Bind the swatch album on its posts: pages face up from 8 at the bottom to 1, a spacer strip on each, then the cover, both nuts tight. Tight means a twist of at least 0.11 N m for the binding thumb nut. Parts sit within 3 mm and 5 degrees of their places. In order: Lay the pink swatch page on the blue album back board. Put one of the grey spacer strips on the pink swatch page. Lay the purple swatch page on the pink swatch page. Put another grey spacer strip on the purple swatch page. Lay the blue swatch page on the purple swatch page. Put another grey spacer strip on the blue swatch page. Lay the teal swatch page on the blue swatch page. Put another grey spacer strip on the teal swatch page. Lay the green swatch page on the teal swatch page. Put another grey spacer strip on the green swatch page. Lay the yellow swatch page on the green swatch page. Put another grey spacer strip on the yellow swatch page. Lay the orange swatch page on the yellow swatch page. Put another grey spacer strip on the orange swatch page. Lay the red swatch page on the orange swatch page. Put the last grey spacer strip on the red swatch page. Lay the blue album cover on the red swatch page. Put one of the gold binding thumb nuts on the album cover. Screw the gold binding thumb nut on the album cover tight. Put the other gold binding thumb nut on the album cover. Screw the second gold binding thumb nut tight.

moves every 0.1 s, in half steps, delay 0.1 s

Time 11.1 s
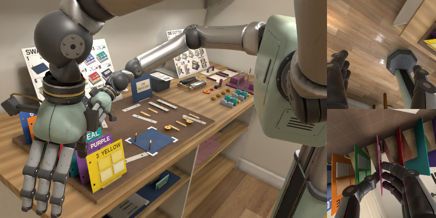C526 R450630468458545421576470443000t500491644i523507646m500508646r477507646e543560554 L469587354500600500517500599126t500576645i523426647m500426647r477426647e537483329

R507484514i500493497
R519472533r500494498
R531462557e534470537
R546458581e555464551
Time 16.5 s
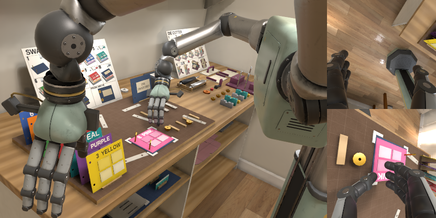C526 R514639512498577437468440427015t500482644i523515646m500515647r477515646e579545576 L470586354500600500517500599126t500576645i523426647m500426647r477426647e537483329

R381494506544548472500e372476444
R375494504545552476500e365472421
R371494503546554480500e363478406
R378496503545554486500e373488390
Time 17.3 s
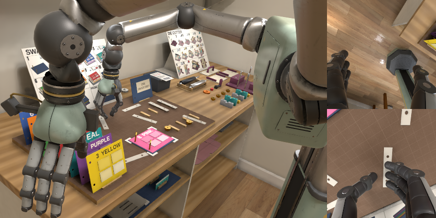C526 R464640516500600495410498455015t500482644i523515646m500515647r477515646e530539541 L469587353500600500517500599126t500576645i523426647m500426647r477426647e537483329

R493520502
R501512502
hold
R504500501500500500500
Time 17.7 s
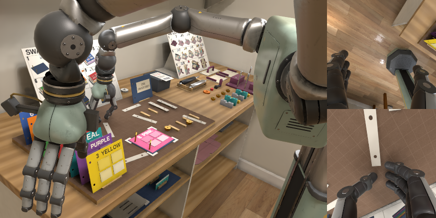C526 R460644516500600500408500461015t500482644i523515646m500515647r477515646e526542535 L469586354500600500517500599126t500576645i523426647m500426647r477426647e537483329

hold
R505498497
R512494486
R520488470
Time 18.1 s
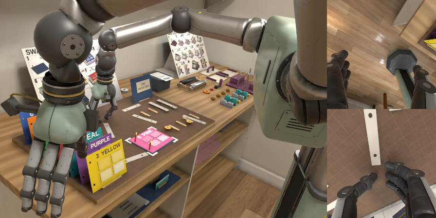C526 R460644516500600500408500461015t500482644i523515646m500515647r477515646e526542535 L469587353500600500517500599126t500576645i523426647m500426647r477426647e537483329

R532480446
R538478431
R533492440
R525508457
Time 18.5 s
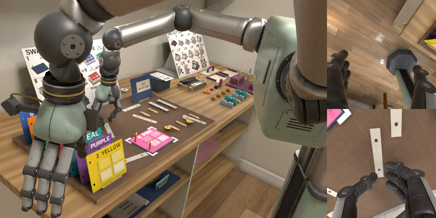C526 R466641505500600500408500461015t500482644i523515646m500515647r477515646e527540537 L469586354500600500517500599126t500576645i523426647m500426647r477426647e537483329

R514516479
R506516493
hold
R502502500
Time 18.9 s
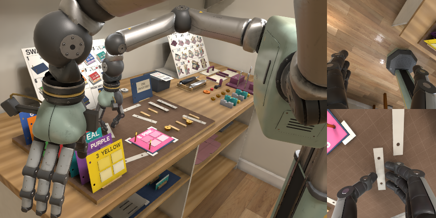C526 R469644499500600500408500461015t500482644i523515646m500515647r477515646e527542536 L469587353500600500517500599126t500576645i523426647m500426647r477426647e537483329

R502498500
hold
R502500500
R501506502
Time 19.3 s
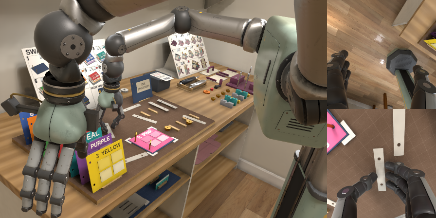C526 R469644499500600500408500461015t500482644i523515646m500515647r477515646e526542536 L469587353500600500517500599126t500576645i523426647m500426647r477426647e537483329

R503512503
R504510501
R502504500t500501500i500499500m500498500r500499500
Rt500504500i500496500m500495500r500496500
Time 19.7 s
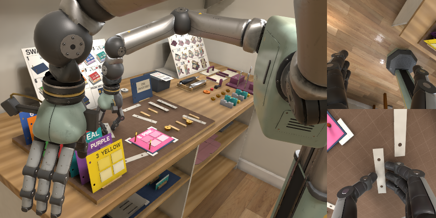C526 R469646499500600500408500461015t500482644i523515646m500515646r477515646e526544536 L469586353500600500517500599126t500576645i523426647m500426647r477426647e537483329

hold
Ri500496500r500496500
Rt500504500i500497500r500497500
R502498500t500501500i500499500r500499500
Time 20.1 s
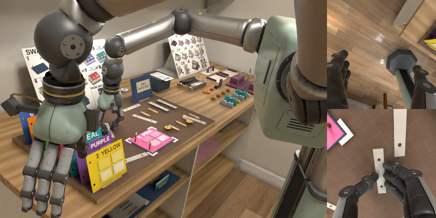C526 R469646499500600500408500461007t500485645i523511646m500511646r477511646e526544536 L469587353500600500517500599126t500576645i523426647m500426647r477426647e537483329

R504492501500498500500t500506498i500498499m500497499r500498499
R512476495500494500500t500510496i500495498m500494498r500495498
R526460486500488500500t500510496i500495498m500494498r500495498e504468509
R548448471500478500500i500496499r500496499e509458513
R494510507500504500500t500495503i500504502m500502501r500503502e494516492
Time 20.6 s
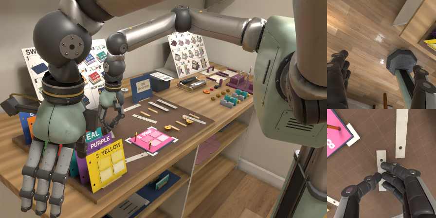C526 R472641497500600500410500456000t500492642i523507645m500507645r477507645e527540537 L469586354500600500517500599126t500576645i523426647m500426647r477426647e537483329

R469534523500516500500t500498501i500502501m500500501r500502501
Rt500503499i500499500m500497499r500499500
Rt500508496i500495498m500495498r500496498
Rt500508497
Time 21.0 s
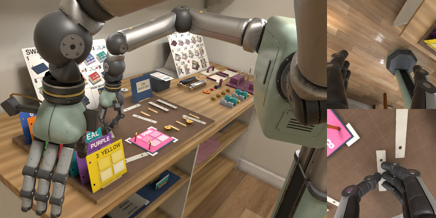C526 R470643498500600500409500458000t500491643i523508646m500508646r477508646e527542537 L469587354500600500517500599126t500576645i523426647m500426647r477426647e537483329

Rt500493503i500506502m500505501r500506502
R502500500t500488503i500511502m500508501r500511502
R499504504500502500500t500493502i500507502m500504500r500507502
R499506506500504500500t500493501i500506501m500505500r500506501
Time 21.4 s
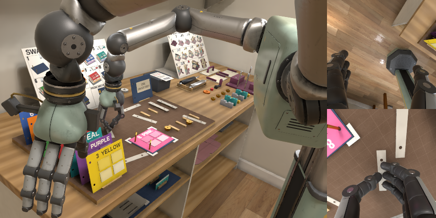C526 R471643498500600500409500458003t500490644i523509646m500511647r477510646e527542537 L470586353500600500517500599126t500576645i523426647m500426647r477426647e537483329

R499504506500504500500r500503500
R499502504
R501502502500502500500
hold
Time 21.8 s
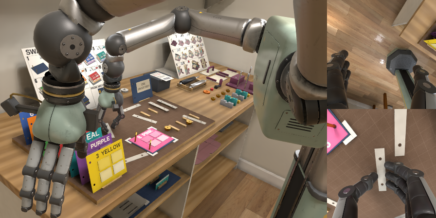C526 R470644499500600500408500460014t500483645i523515647m500515647r477515647e527543536 L469587354500600500517500599126t500576645i523426647m500426647r477426647e537483329

hold
R500504502
R498510501500502502500
R500510502
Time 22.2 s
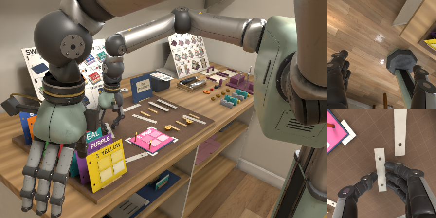C526 R470645499500600501408501461015t500483645i523515647m500516647r477516646e526543536 L469587353500600500517500599126t500576645i523426647m500426647r477426647e537483329

R501504502t500502500i500497500m500498500r500499500
Rt500505500i500494500m500495500r500495500
hold
Rt500505500m500495500r500495500
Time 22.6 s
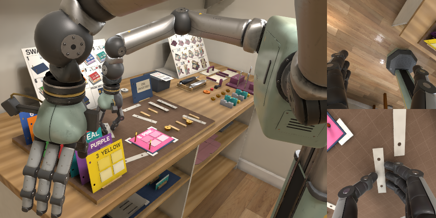C526 R469646499500600500408500462013t500484645i523513647m500514647r477515646e526544536 L470586353500600500517500599126t500576645i523426647m500426647r477426647e537483329

Rt500504499i500498499m500498500r500499500
R502500500t500508497i500495498m500496499r500497499
R504492499500498500500t500512495i500494498m500494498r500495498
R514476495500494500500i500495498
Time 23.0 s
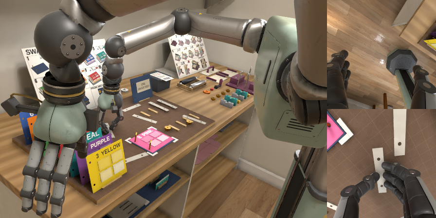C526 R469646499500600500408500462004t500488644i523509646m500510647r477510646e526544536 L469587353500600500517500599126t500576645i523426647m500426647r477426647e537483329

R526460486500486500500t500509496i500494498
R548448473500476500500t500508496m500496498e509456513
R571444462500468500500t500507497i500495498r500497499e513442514
R587446449500462500500m500497498e516450518
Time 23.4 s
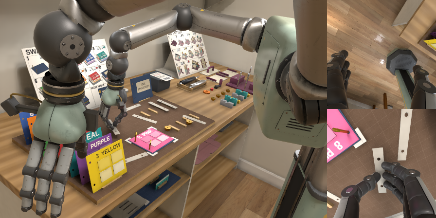C526 R475638496500600500412500452002t500489644i523509647m500509646r477510646e528538539 L469587354500600500517500599126t500576645i523426647m500426647r477426647e537483329

R592458444498460500500e512456509
R592476444499460498500t500506497i500496498m500497499e503458495
R586498453500464498500e497476487
R562510466500474498500e493500488
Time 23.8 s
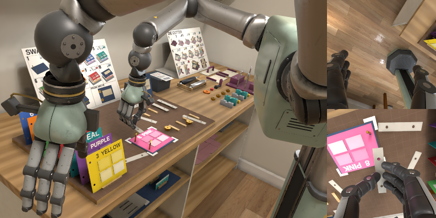C526 R494629484499600500430499428002t500489644i523509647m500509646r477510646e531527541 L470586353500600500517500599126t500576645i523426647m500426647r477426647e537483329

R536516478498486500500
R517514490498494500500t500508497i500495499m500496499
R507508498
hold
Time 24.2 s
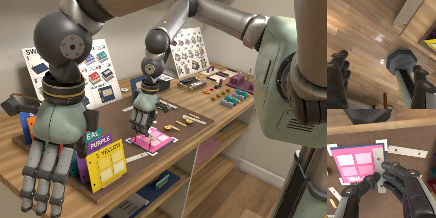C526 R503632478499600500440500420002t500489644i523509647m500509646r477510646e530528540 L469587353500600500517500599126t500576645i523426647m500426647r477426647e537483329

hold
Rt500506498i500496498m500497499r500498499
Rt500504498i500497498m500498499
Rt500503499r500499500
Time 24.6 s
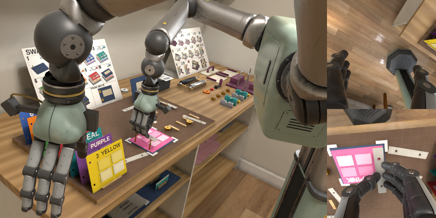C526 R503633478500600500440500420002t500489644i523509647m500509647r477510646e530528539 L469587353500600500517500599126t500576645i523426647m500426647r477426647e537483329

Rt500502499i500498499m500499499
hold
R501500502
hold
hold
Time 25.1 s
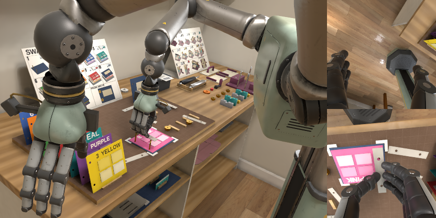C526 R503633479500600500440500420003t500489645i523509647m500509646r477510646e530528540 L469587353500600500517500599126t500576645i523426647m500426647r477426647e537483329

hold
R502502500502500500500
R502506500
R501508502
R501508502500502500500
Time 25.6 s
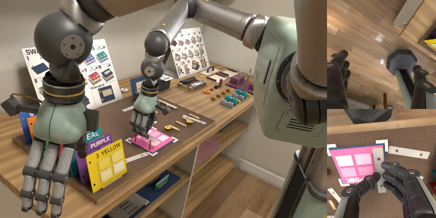C526 R503634479500600501440500420003t500489645i523509647m500509646r477510646e530529539 L469587353500600500517500599126t500576645i523426647m500426647r477426647e537483329

R501506502
R502504500
Rt500504498i500498499r500499499
hold
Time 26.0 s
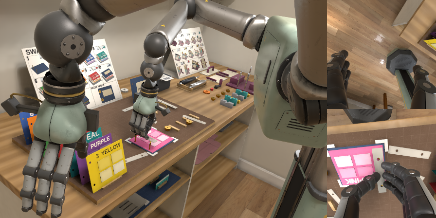C526 R503635479500600501440500420003t500489645i523508646m500509646r477510646e529529539 L469586353500600500517500599126t500576645i523426647m500426647r477426647e537483329

Rt500505498i500497499m500498499r500499499
Rt500506498i500496499r500498500
Rt500507497i500494498m500497499r500498499
Ri500494498
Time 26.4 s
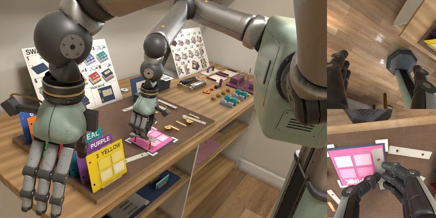C526 R503635479500600501440501420000t500490644i523510647m500508645r477508646e529530539 L469587353500600500517500599126t500576645i523426647m500426647r477426647e537483329

R502496500t500505498i500494498
R502494499t500504498i500495498m500499500
R502492499m500500501r500501501
R502492500t500503499
